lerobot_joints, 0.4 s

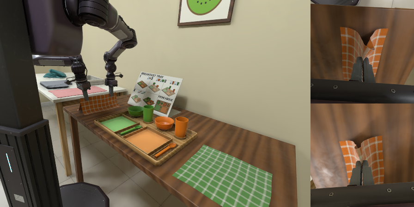R joints 77 7 -108 59 -66 -1 -4, 534 -31 93, 1 1 -100, -51 -86 -2, 2. L joints 31 30 -60 105 -84 -54 113, 369 65 93, 16 -8 -98, 52 86 1, 2. Torso joints 843. Base. Camera -496 -600 415, 93 19 -31, 22 -97 7
{"right_j1.pos": 77.5, "right_j2.pos": 6.5, "right_j3.pos": -108.5, "right_j4.pos": 59.5, "right_j5.pos": -65.6, "right_j6.pos": -1.1, "right_j7.pos": -4.3, "right_grip.pos": 2, "left_j1.pos": 30.6, "left_j2.pos": 29.9, "left_j3.pos": -59.9, "left_j4.pos": 105.5, "left_j5.pos": -83.6, "left_j6.pos": -54.4, "left_j7.pos": 112.6, "left_grip.pos": 2, "t1.pos": 843.2, "forward.pos": 0.0, "left.pos": 0.0, "turn_left.pos": 0.0}

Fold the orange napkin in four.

{"right_j1.pos": 80.1, "right_j2.pos": 5.4, "right_j3.pos": -106.7, "right_j4.pos": 60.1, "right_j5.pos": -67.5, "right_j6.pos": 0.1, "right_j7.pos": -3.8, "right_grip.pos": 0, "left_j1.pos": 46.5, "left_j2.pos": 34.7, "left_j3.pos": -73.4, "left_j4.pos": 110.4, "left_j5.pos": -83.9, "left_j6.pos": -43.8, "left_j7.pos": 125.2, "left_grip.pos": 0, "t1.pos": 842.6, "forward.pos": 0.0, "left.pos": 0.0, "turn_left.pos": 0.0}
